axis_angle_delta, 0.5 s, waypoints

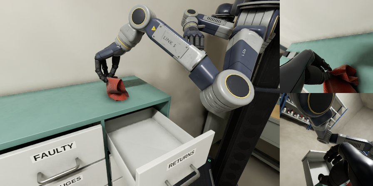R 242 176 1173, -5 34 -94, -12 93 34, 41, tips 15 19 124, 21 75 125, 4 75 125, -13 75 122, -28 77 109. L 558 343 1109, 8 0 -100, -100 0 -8, 0, tips 16 -42 125, 23 -55 127, 2 -50 126, -13 -47 121, -28 -49 109. Camera 327 814 1285, 20 -88 -42, -97 -24 3

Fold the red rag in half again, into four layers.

right position: 0.0 0.0 0.0; gripper: 4.1; thumb: 0.0 0.1 0.0; index: 0.0 -0.1 0.0; middle: 0.0 -0.1 0.0; ring: 0.0 -0.1 0.0; little: 0.0 0.0 0.0
left position: 4.1 4.1 -4.2; rotation: -0.17 0.78 0.60 7.4; thumb: 0.4 -3.6 -2.0; index: -0.3 2.2 -1.1; middle: 0.3 1.0 -0.6; ring: 0.0 -0.1 0.0; little: 0.0 0.0 0.0
